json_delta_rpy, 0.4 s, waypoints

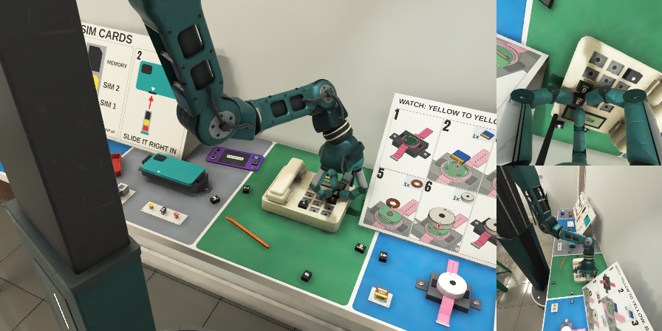R 429 -118 39, 0 0 -100, -24 97 0, 22, tips 0 -20 136, 17 10 136, -17 10 137. Base. Camera -268 -554 734, 55 57 -61, 72 -69 0

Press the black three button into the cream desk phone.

{"arm": {"position": {"x": -0.6, "y": -0.8, "z": 3.4}, "grip": 0.16, "thumb": {"thumb_x": 0.0, "thumb_y": -0.6, "thumb_z": 0.0}, "index": {"index_x": 0.5, "index_y": 0.4, "index_z": 0.0}, "middle": {"middle_x": -0.5, "middle_y": 0.4, "middle_z": 0.0}}, "base": {"forward": 0.1, "left": 0.0, "turn_left": 0.0}}
